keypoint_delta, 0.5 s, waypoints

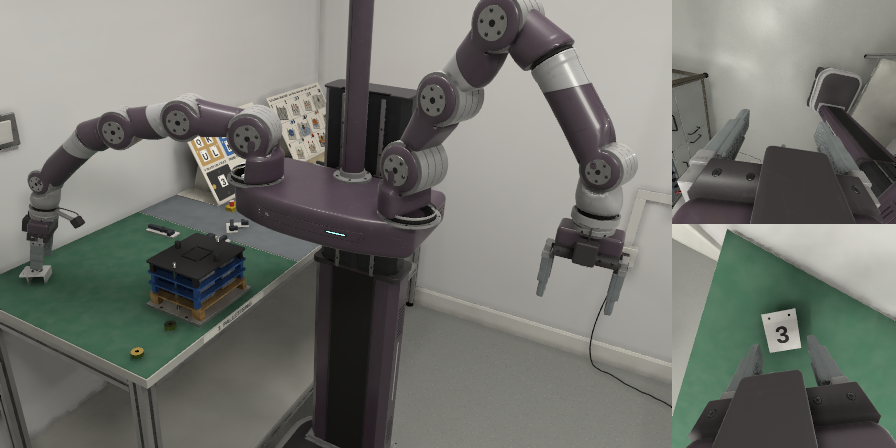R -748 757 1319, -22 98 -3, -14 0 99, 64. L 412 493 795, 0 100 0, -88 0 47, 94. Base. Camera 817, 2 43 90, 100 -4 0

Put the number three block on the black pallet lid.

R501538499498500500498499500 L500500500
